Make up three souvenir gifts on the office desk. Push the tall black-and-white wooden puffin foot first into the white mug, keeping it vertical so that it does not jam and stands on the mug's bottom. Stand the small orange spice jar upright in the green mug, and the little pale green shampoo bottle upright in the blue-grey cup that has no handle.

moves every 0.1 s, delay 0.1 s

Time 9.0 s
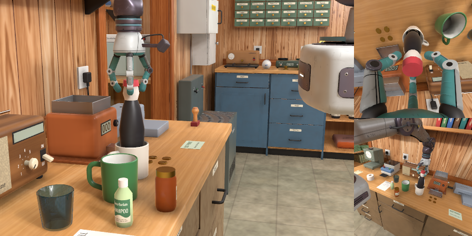C510 R473526487500600500420500440050t500468623i527516623m473516623e516450454

R507478474
R509495461
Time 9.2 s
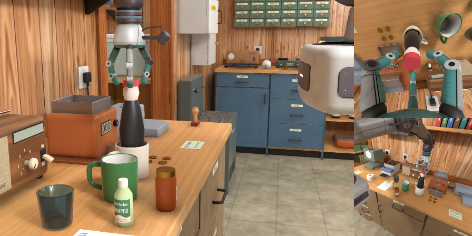C510 R473521486500600500420500440058t500464623i531518623m470518623e517446452

R511514454
R514525452
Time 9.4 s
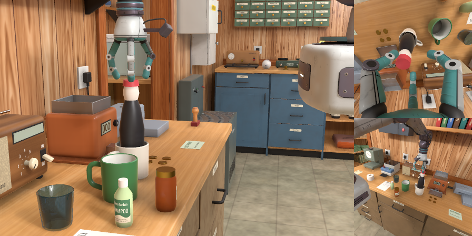C510 R475519478500600500420500440059t500463623i531518623m469518623e518438448

R517527454
R521527456
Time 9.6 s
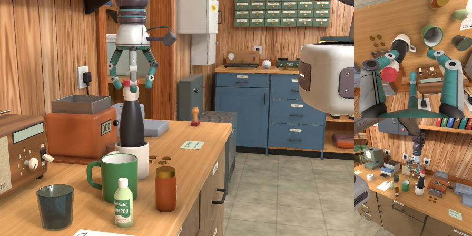C510 R477524468500600500420500440059t500463623i531518623m469518623e518434444

R524528458
R527529460
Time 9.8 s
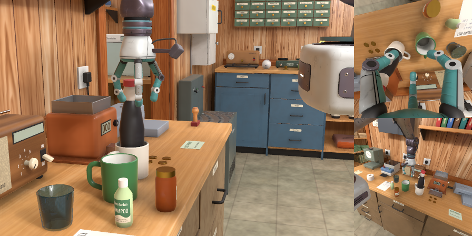C510 R481530459499600500420500440059t500463623i531518623m469518623e517432440

R528531462
R526535468
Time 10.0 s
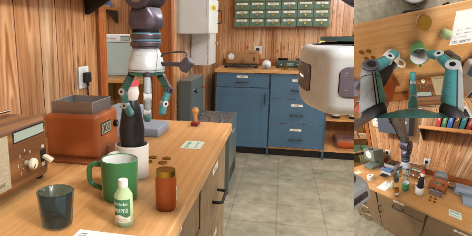C510 R486536451500600500420500440059t500463623i531518623m469518623e516431437

R521539475
R513536485
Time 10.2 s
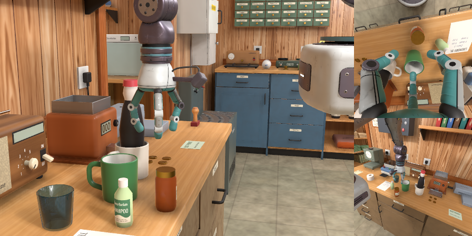C510 R492543444500600500420500440059t500463623i531518623m469518623e514433435

R507528493
R503516499
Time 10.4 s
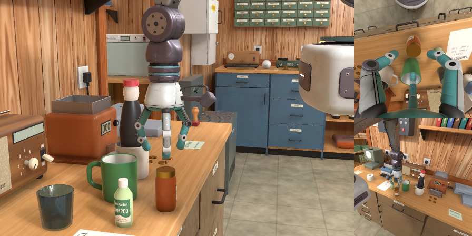C510 R495550440500600500420500440059t500463623i531518623m469518623e511439434

hold
hold
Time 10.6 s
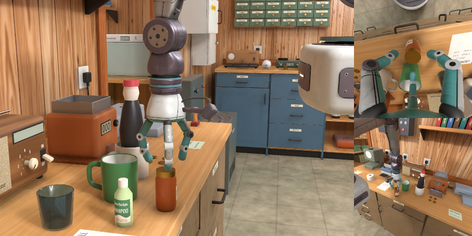C510 R495554440500600500420500440059t500463623i531518623m469518623e509442435

hold
hold
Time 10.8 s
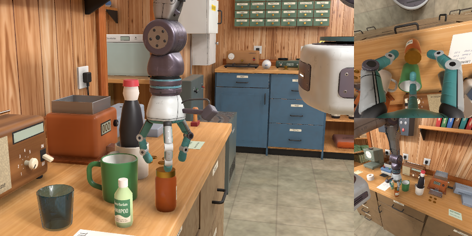C510 R495554440500600500420500440059t500463623i531518623m469518623e509442435

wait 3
R501504502
R501508502t500505500i496498500m504498500
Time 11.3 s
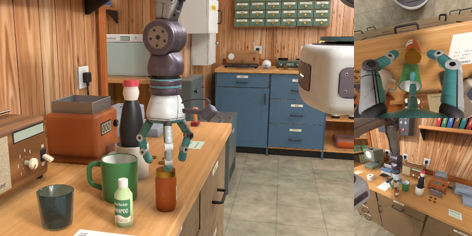C510 R495554440500600500420500440059t500463623i531518623m469518623e509442435

R501510501
R500508501t500501500i499499500m501499500
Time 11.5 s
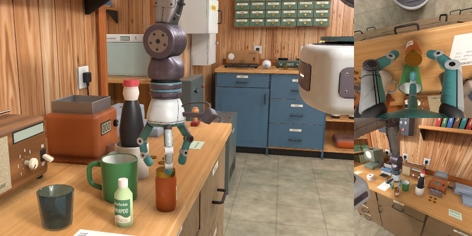C510 R495557440500600500420500440055t500465623i530517623m470517623e508443435

R500506501t500505499i493496499m507496499
R501504501t500501500i499500500m501500500
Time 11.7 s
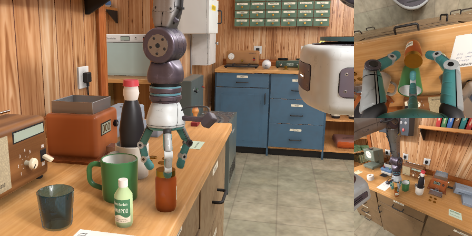C510 R495558440500600500420500440053t500466623i529517623m472516623e508445436

Rt500506499i493496499m507496499
R501500500t500499501i502501501m498501501
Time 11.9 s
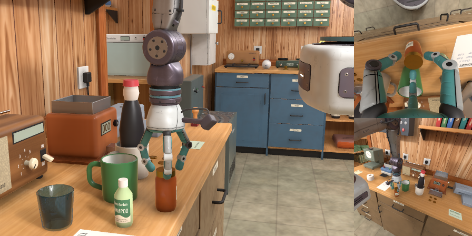C510 R495559440500600500420500440047t500469623i526515623m474515623e507446436

hold
Rt500504501i497498501m503498501
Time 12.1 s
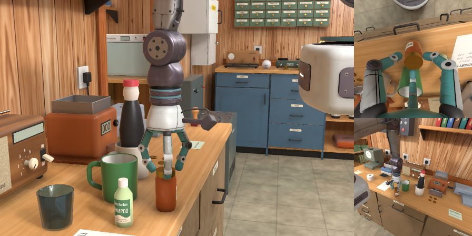C510 R495559440500600500420500440045t500470623i525515623m475514623e507446436

hold
Rt500506500
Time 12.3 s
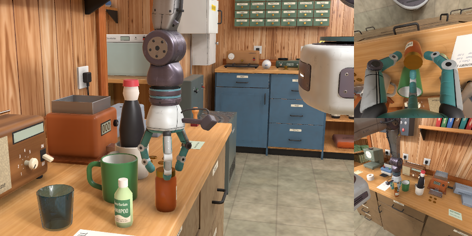C510 R495559440500600500420500440043t500471624i525514624m475514624e507446436

Rt500506500i495497500m505497500
Rt500504499i499499499m501499499
Rt500506498i492495497m508496497
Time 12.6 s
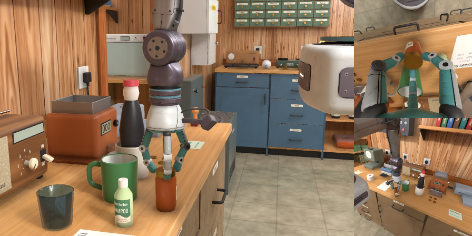C510 R495559440500600500420500440037t500475624i522513624m478513624e507446436

Rt500511495i485492493m514492493
Rt500515494i480489491m519489491
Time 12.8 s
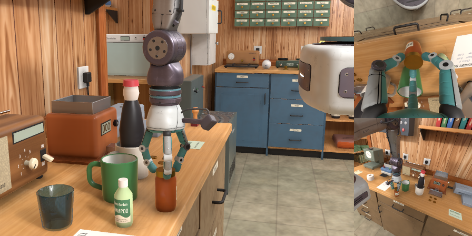C510 R495559440500600500420500440035t500476623i522513623m479512623e507446436

Rt500514494
Ri481489491
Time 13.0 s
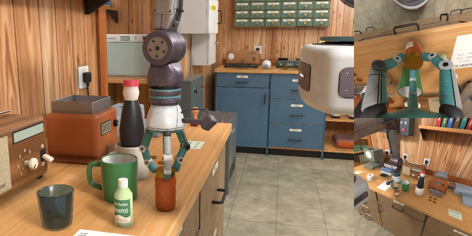C510 R495559440500600500420500440034t500477623i521512623m480512623e507446436

Rm517491492
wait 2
R501489501
R501477501500499500500
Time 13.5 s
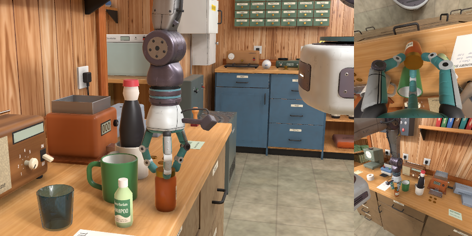C510 R495559440500600500420500440034t500477623i521512623m480512623e507446436

R498462503500498500500
R493453506500497500500
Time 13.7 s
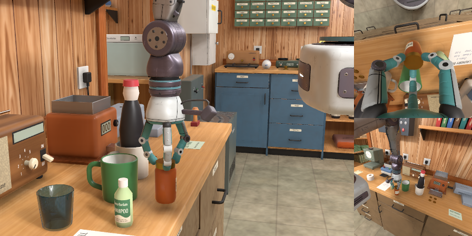C510 R495553440500600500421500439034t500477623i521512623m480512623e509442435

R482452511500495500500
R470459517500493500500
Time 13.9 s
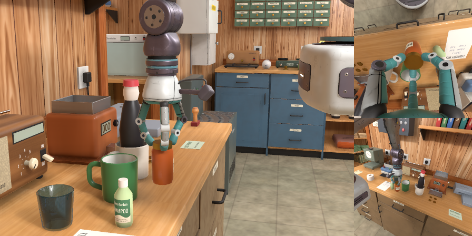C510 R493543442500600500422500437034t500477623i521512623m480512623e512435434

R458473523500492500500
R454485526500492500500i481490491m518491492
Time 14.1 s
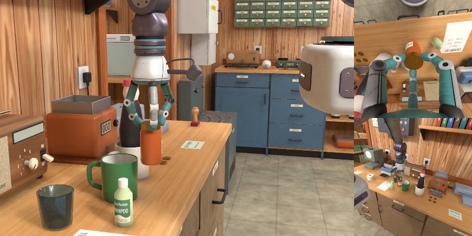C510 R486535445500600500426500433034t500477623i521512623m480512623e515431433

R461496523500493500500i481490491m518492492
R473502516500495501500i481490491m518492492
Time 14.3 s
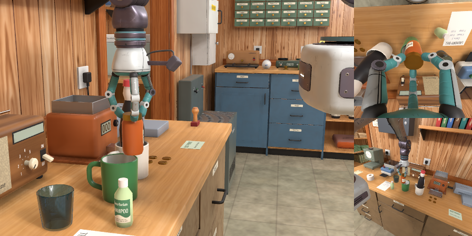C510 R476533450501600500429500429034t500477623i521512623m480512623e514434435

R487503508i481490491m518492492
Ri481490491m518492492
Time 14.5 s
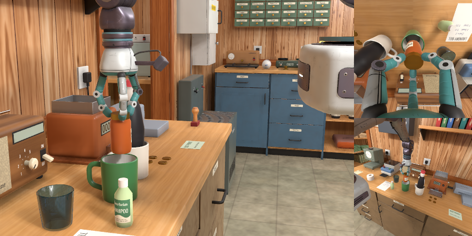C510 R471534453501600500432500427034t500477623i521512623m480512623e511438436

Ri481490491m518492492
Ri481490491m518492492
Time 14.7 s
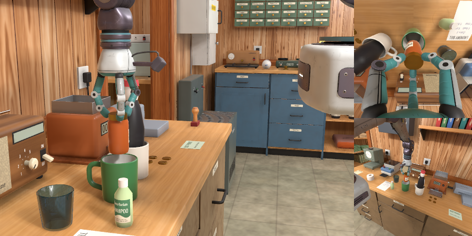C510 R471534453500600500432500427034t500477623i521512623m480512623e511439436

R501500501i481490491m518492492
Ri481490491m518492492
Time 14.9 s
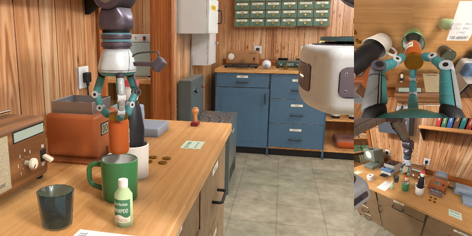C510 R471534453500600500432500427034t500477623i521512623m480512623e511439436

Ri481490491m518492492
R501500501i481490491m518492492
Ri481490491m518493492
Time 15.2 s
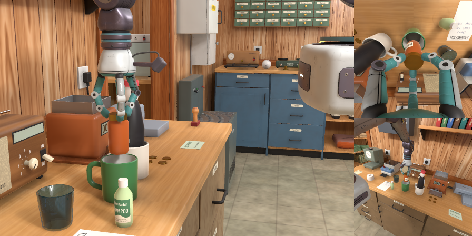C510 R471534453500600500432500427034t500477623i521512623m480512623e511440436

Ri481490491m518493492
Ri481490491m518493492
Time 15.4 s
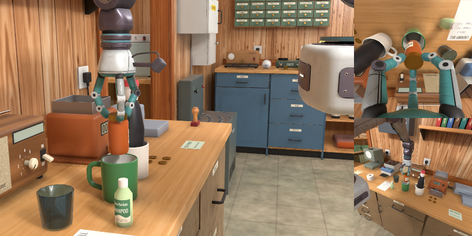C510 R471535453500600500432500427034t500477623i521512623m480512623e511440436

Ri481490491m518493492
Ri481490491m518493492
R502505500i481490491m518493492
R502515500i481490491m518493492
R502526500i481490491m518493492
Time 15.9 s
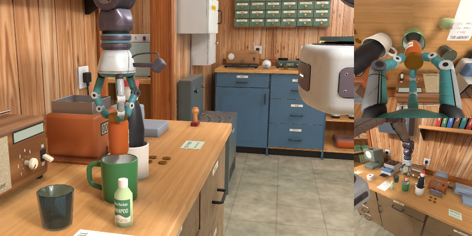C510 R471535453500600500432500427034t500477623i521512623m480512623e510440437

R501533500i481490491m518493492
R501536500i480490491m519494492
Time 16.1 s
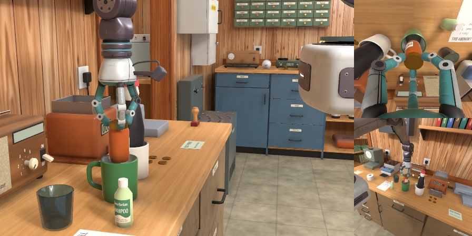C510 R471540453500600500432500427034t500477623i521512623m480512623e509443437

R501535500i480490491m519494492
R502528500i480490491m519494492
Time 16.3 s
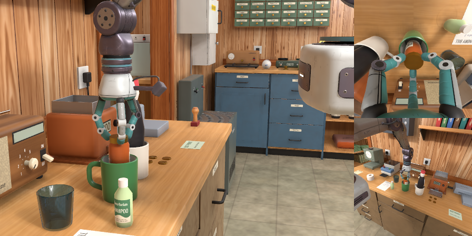C510 R471548453500600500432500427034t500477623i521512623m480512623e507449438

R502519500i480490491m519494492
R501510500t500506498i490495496m510497497
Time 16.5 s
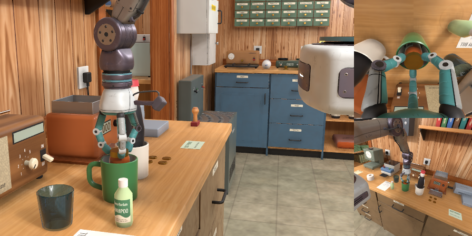C510 R471554453500600500432500427034t500477623i521512623m480512623e506454439

R501505500500500500500t500499500i499500500m501500500
Rt500498500i502501500m498501500
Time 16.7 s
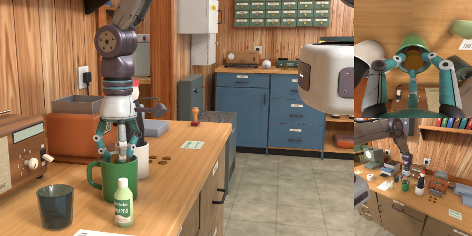C510 R471557453500600500432500427034t500477623i522512623m480512623e505456439

R501500501t500496500i503502500m496502500
Rt500496500i504502500
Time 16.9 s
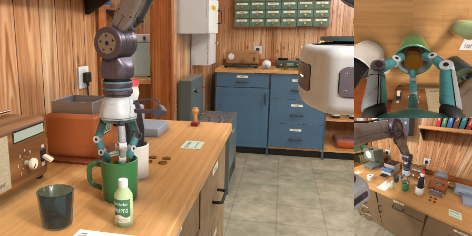C510 R471557453500600500432500427036t500476623i522513623m479512623e505456439

hold
Rt500496500i504503500m496502500
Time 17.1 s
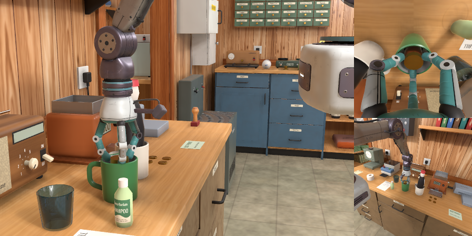C510 R471557453500600500432500427037t500475622i522513623m478513622e505456439

Rt500495501i505503501
Rt500495501i506503501m495503501
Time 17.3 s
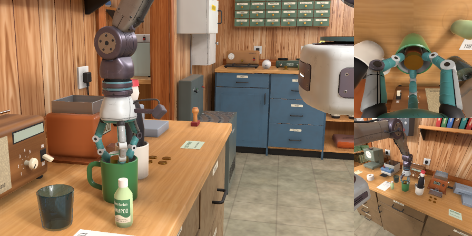C510 R471557453500600500432500427037t500475622i523513622m478513622e505456439

Rt500494501m495503501
Ri507504501m494503501
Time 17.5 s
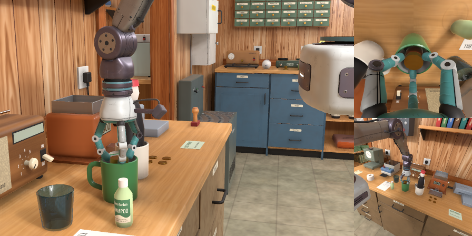C510 R471557453500600500432500427038t500474622i523513622m478513622e505456439

R501496500500498500500t500494501
R501489500500495500500t500493502i508505502m493504502
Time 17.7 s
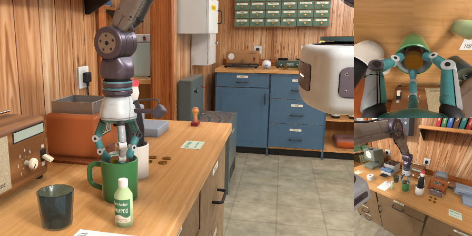C510 R471557453500600500432500427038t500474622i523513622m478513622e505456439

R503483492500490500500t500488501i511507501m490506501
R505480480500485500500t500494500i505503500m495503500
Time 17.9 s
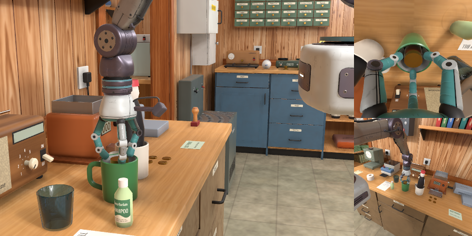C510 R471555453500600500434500425048t500470623i527516623m474515623e505455439

R507485466500482500500t500499500i500500499m499500500
R509494456500480500500i497498500
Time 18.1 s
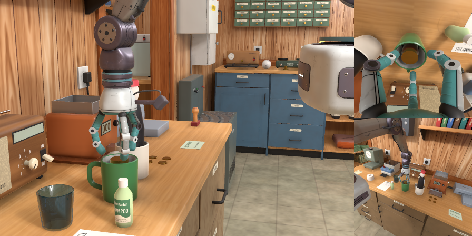C510 R471552449500600500442500419059t500464623i533519624m469518623e506450436

R510501452500480500500t500502500m502499500
R510504452500480499500i498499500
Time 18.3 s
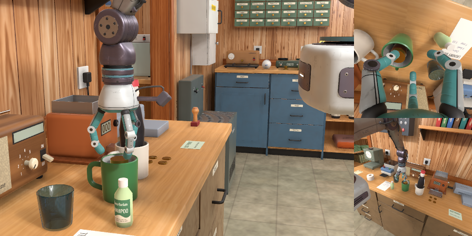C510 R473550441500600500453500412057t500465623i531518623m470518623e505446431

R508506460500480499500
R507508471500480500500
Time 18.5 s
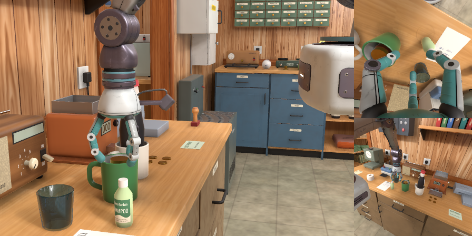C510 R475551431500600500466500406055t500466623i530517623m470517623e504445425

R505507485500485500500
R503503495
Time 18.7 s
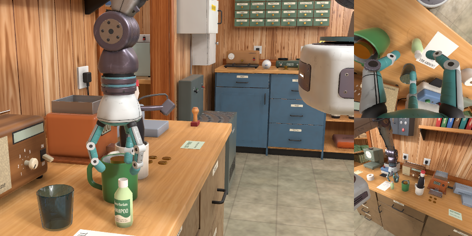C510 R476553424500600500480500402054t500466623i529517623m471517623e504445421

hold
hold
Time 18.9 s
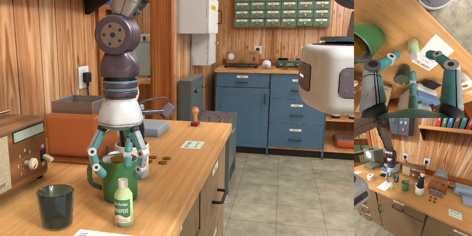C510 R477553423500600500486500401054t500466623i529517623m471517623e503446420

R501499500500500500500
hold
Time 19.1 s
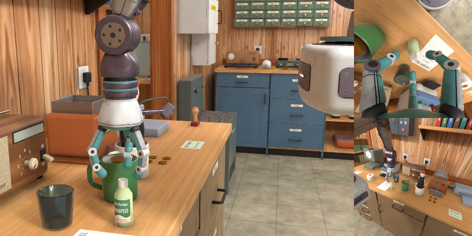C510 R477553423500600500486500401054t500466623i529517623m471517623e503446420

R501501501
R501506501
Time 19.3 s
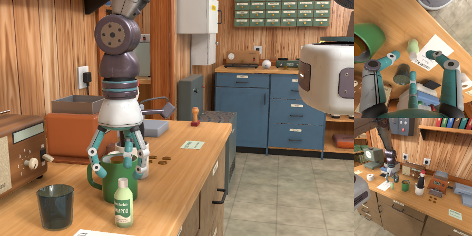C510 R477553423500600500486500401054t500466623i529517623m471517623e503446419

R501511501t500502500i498499500m502499500
R502514500t500505499i494497499m506497499
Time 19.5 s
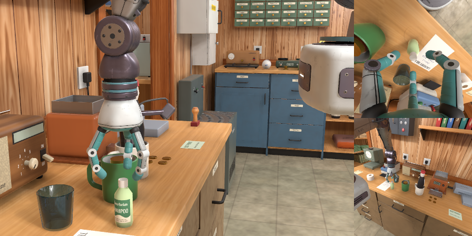C510 R477554423500600500486500401054t500466623i529517623m471517623e503446420

R502514500t500505500i496498500m504498500
R502511501t500506499i493496499m507496499
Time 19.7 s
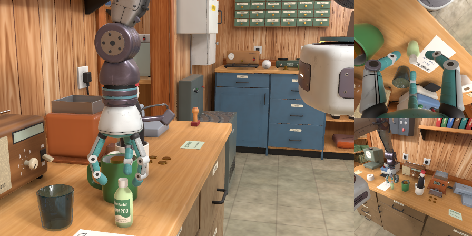C510 R477557423500600500486500401050t500468623i528516623m472516623e502449420

R501507501t500501500i499500500m501500500
hold
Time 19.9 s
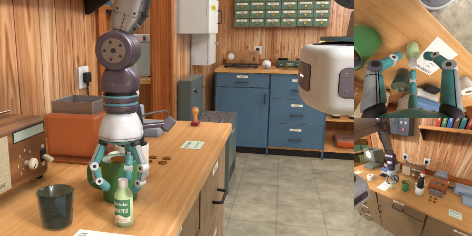C510 R477560422500600500486500401043t500471623i525514623m475514623e501451420

hold
Rt500500501i500500501m500500501
